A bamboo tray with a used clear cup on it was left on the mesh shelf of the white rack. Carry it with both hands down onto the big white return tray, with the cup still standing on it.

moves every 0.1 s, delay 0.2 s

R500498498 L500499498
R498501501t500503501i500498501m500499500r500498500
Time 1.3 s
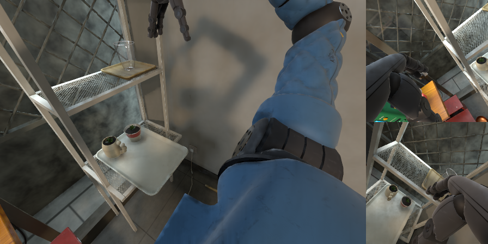C539 R491518365500600500415500553096t517487622i529606624m506607625r482607621e575512339 L430511286500600500585500447096t517513622i529394623m506393625r482393621e418501213

R493506506501500501500t500510503i500495502m500497501r500495500
R487512512501500502500t500504501m500495500
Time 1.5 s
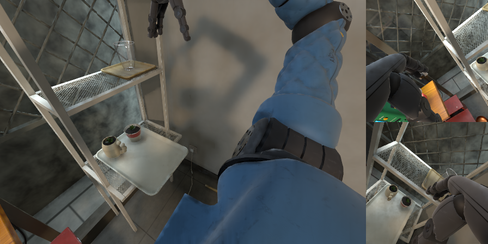C539 R491519366500600500415500553096t517488622i529606624m506607625r482606621e575512339 L429511286500600500585500447096t517513622i529394623m506393625r482393621e418501213

R481517517502500503500t500504501i499495501m500495500r500495500
R476521522502500503500t500504500i499492500m500491500r500495500
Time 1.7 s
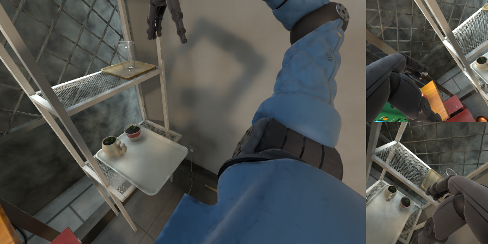C539 R488521368499600501415499553092t517494624i529601625m506604625r482602621e574513340 L429511286500600500585500447096t517513622i529394623m506393625r482393621e417501213

R473524526503500504500t500505500i499493499m500495500r500495500
R472525528503500504500t500509500i500494499m500492500r501491500
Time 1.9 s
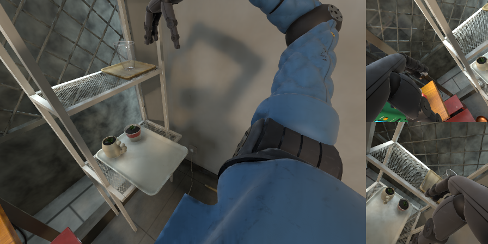C539 R482526373497600502415496553086t517495624i528596626m506600625r483599621e572513341 L429511286500600500585500447096t517513622i529394623m506393625r482393621e417501213

R472525528503500504500t500510500i499494499m500489500r501488500
R472525527503500505500t500510500i499490500m500488500r501488500
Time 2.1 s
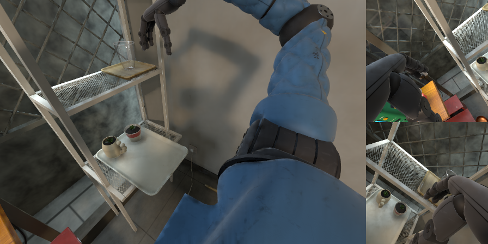C539 R476532380494600504415493552077t517500624i528591625m506596625r483595621e569513343 L429511286500600500585500447096t517513622i529394623m506393625r482393621e418501213

R471525527503500505500t500509500i499490500m500488500r501489500
R473523526503501504500t500509500i499490500m500488500r501489500
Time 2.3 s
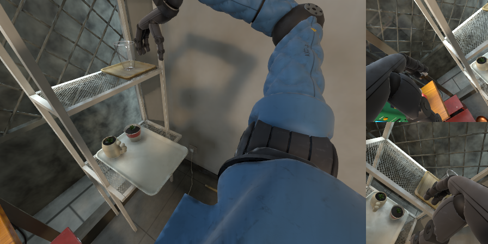C539 R470538386491599505415490552063t517507624i527586625m506587625r484586621e565513345 L429511286500600500585500447096t517513622i529394623m506393625r482393621e418501213

R476521523503501504500t500508500i500496500m500494500r500495500
R482515517t500508500i500495500m500494500r500495500
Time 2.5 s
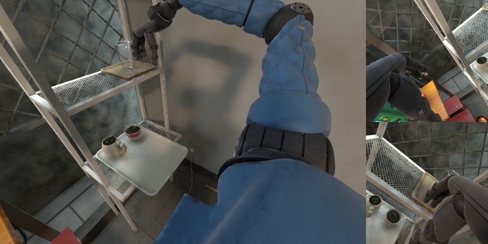C539 R463544392489599507416487552051t517512624i527580625m506580625r484580621e560512346 L429511286500600500585500447096t517513622i529394623m506393625r482393621e418501213

R487510511502500503500t500500499i500496499m500498499r500496500
R492505506t500510498i499489498m500494499
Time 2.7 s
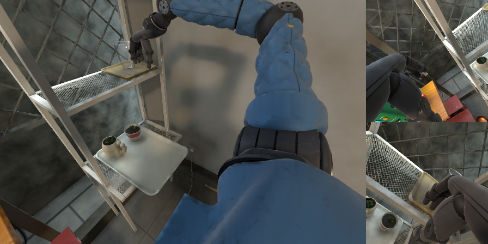C539 R459548397487599508416485553044t517517624i526577625m506577625r485577621e556512347 L430511286500600500585500447096t517513622i529394623m506393625r482393621e418501213

Rt500503500i500498500m500498500
Rt500509499i500496500m500497500
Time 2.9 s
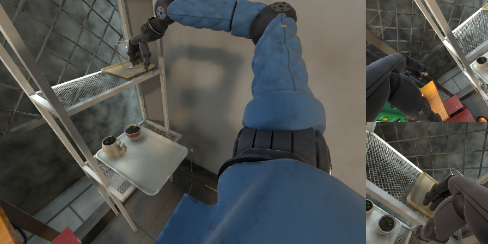C539 R457550399485598509416483552038t517519623i526572624m506574624r485574621e554513348 L430511286500600500585500447096t517513622i529394623m506393625r482393621e418501213

Rt500498501i500503501m500501501
Rm500501500
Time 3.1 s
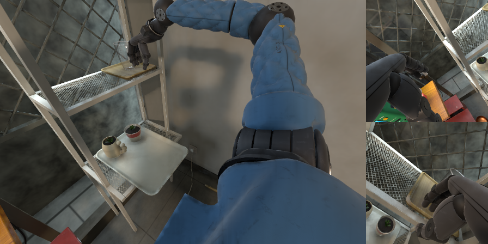C539 R457550399485598509417482552031t517524623i526570624m506572624r485574621e554513348 L430511286500600500585500447096t517513622i529394623m506393625r482393621e418501213

Rm500501500
L501499498
R501497496
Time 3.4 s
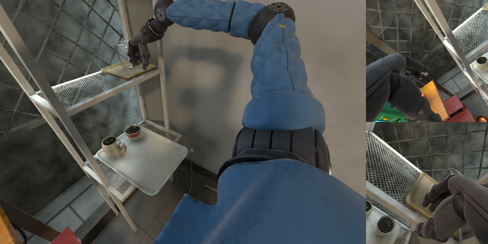C539 R457550399485598509417482552035t517521624i526573625m506573625r485574621e554513348 L430511286500600500585500447096t517513622i529394623m506393625r482393621e418501213

hold
R501497497
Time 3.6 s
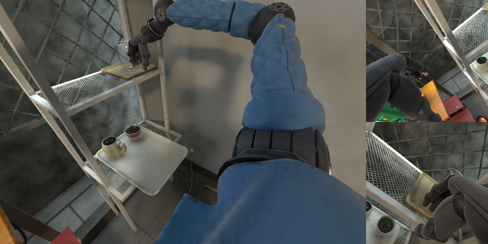C539 R457550399485598509417482552036t517521624i526573625m506573625r485574621e554513348 L430511286500600500585500447096t517513622i529394623m506393625r482393621e418501213

hold
hold
